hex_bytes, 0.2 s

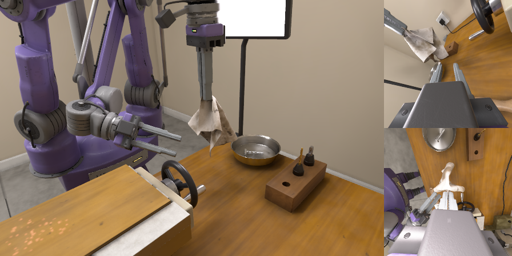R 21 157 496, 0 100 0, 46 0 -89, 2. L -60 288 507, 94 30 -15, -32 68 -65, 28. Camera 420, -3 43 90, 100 6 0

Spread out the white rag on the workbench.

80386480080080067EF6B7AB7C78707E29009EEA65
